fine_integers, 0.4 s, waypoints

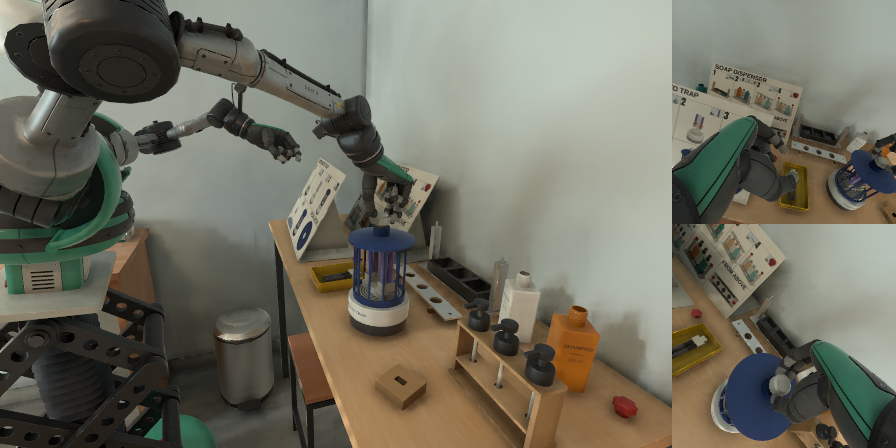R 583 -268 240, 0 0 -100, 98 17 0, 23, tips 15 29 124, 24 67 125, 6 66 124, -10 40 59, -21 40 53. L 506 54 325, 21 -74 -64, -96 -27 0, 17, tips 15 -25 124, 16 -69 125, 7 -43 74, -10 -40 66, -22 -39 60. Camera 211 -812 442, 42 85 -31, 90 -44 0
58293,-26783,23996,-20187,-24040,-47,2297,1510,2882,12369,2399,6728,12519,562,6630,12434,-954,4045,5850,-2125,4012,5313,50572,5391,32510,19504,-14876,9203,1658,1511,-2456,12394,1553,-6911,12533,652,-4318,7377,-990,-4027,6587,-2159,-3931,5959

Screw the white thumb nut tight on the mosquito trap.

58419,-26788,24013,-22146,-22270,-50,2487,1495,2772,12371,2395,6819,12519,562,6727,12439,-955,3997,5967,-2134,3953,5363,50636,5408,32520,19505,-14874,9207,1673,1530,-2521,12392,1543,-6881,12527,570,-4366,7402,-994,-4034,6529,-2121,-3857,5904
